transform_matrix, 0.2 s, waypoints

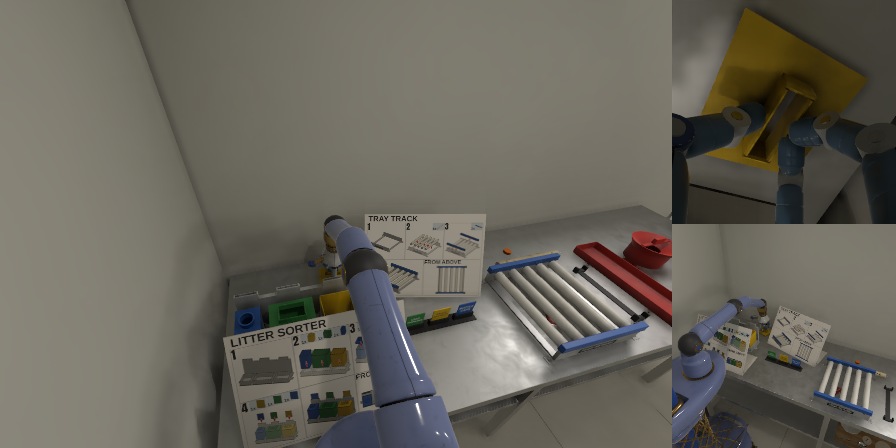R 735 -24 32, 14 0 -99, 97 -19 14, 13, tips 0 -22 145, 6 9 141, -6 9 140. Base. Camera 25 131 827, 77 -18 -61, -23 -97 0
matrix: 0.187 0.972 0.140 0.735 0.982 -0.189 0.003 -0.024 0.029 0.137 -0.990 0.032; gripper: 0.013; thumb: 0.000 -0.022 0.145; index: 0.006 0.009 0.141; middle: -0.006 0.009 0.140
base: 0.000 0.000 0.000

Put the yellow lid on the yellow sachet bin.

matrix: 0.177 0.974 0.138 0.735 0.984 -0.180 0.006 -0.023 0.031 0.135 -0.990 0.053; gripper: 0.000; thumb: 0.000 0.000 0.134; index: -0.007 -0.005 0.129; middle: 0.007 -0.004 0.130
